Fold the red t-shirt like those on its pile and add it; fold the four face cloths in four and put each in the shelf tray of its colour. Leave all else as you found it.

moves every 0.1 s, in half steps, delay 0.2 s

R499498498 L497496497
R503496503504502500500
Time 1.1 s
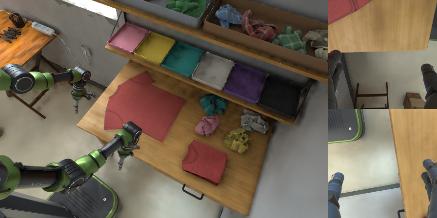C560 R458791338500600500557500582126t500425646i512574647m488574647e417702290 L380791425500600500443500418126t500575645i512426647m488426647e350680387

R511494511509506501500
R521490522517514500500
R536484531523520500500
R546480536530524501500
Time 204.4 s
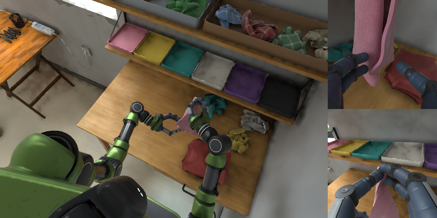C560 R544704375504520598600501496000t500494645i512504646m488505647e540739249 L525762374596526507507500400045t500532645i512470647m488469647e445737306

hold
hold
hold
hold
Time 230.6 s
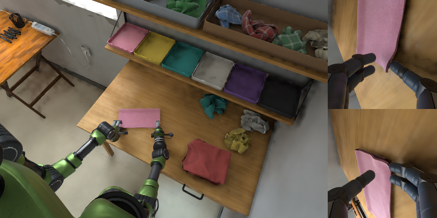C560 R498807391493566575506575435026t500478645i512521646m488521646e484738267 L436807392508566574505574433026t500523646i512479647m488479647e379740295

R514464480496492500500 L498464479491494499500
R512462482496492500500 L499462481491494499500
R513462484496494500500 L498464484491494499500
R508474488 L500474489
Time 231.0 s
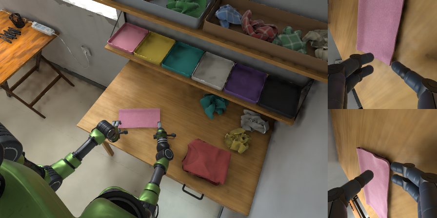C560 R500802387489568573510573433028t500477646i512522647m488522646e484739261 L436802388505571570509570429029t500524646i512478647m488478647e378740294

hold
R501496497500498500500
hold
R500498500
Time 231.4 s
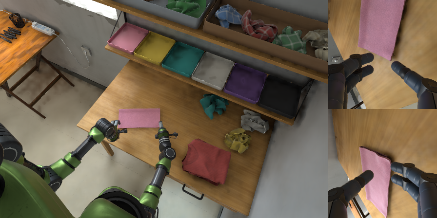C560 R502797385487569571512572432028t500477646i512522646m488522646e483740258 L436797386504574567511567426029t500524646i512478647m488478647e378740294

hold
hold
R497496499
R497490499e500492500 L500490500e501492502
R499474498e500476500 L500474500e501476502
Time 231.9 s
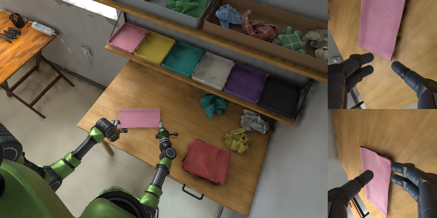C560 R502797385487569571513572432028t500477646i512522646m488522646e483740258 L436797386504574568511567426029t500524646i512478647m488478647e378740294

R499456498e500460500 L500454500e500460500
R499440498e499450498 L499440498e500450500
R499434498e499448496 L499436496e500448500
R499440498e499448498 L497442497e500448500
